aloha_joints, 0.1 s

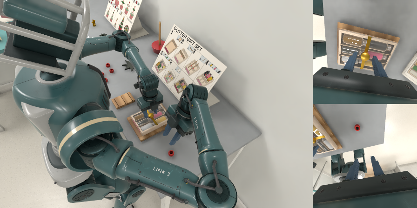R joints 90 58 -89 122 -67 102 -113, 294 -219 194, -42 0 -91, 0 -100 0, 35. L joints 75 16 -94 111 -106 88 6, 331 -4 69, 0 0 -100, 100 0 0, 44. Torso joints 400. Base. Camera 55 -528 868, 32 54 -78, 86 -51 0
[1.308, 0.280, -1.641, 1.937, -1.858, 1.531, 0.105, 0.40, 1.574, 1.006, -1.547, 2.128, -1.162, 1.776, -1.977, 0.32, 0.400, 0.000, 0.000, 0.000]

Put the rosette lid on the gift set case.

[1.348, 0.320, -1.600, 2.002, -1.804, 1.570, 0.119, 0.64, 1.574, 1.005, -1.547, 2.128, -1.161, 1.776, -1.977, 0.32, 0.400, 0.000, 0.000, 0.000]
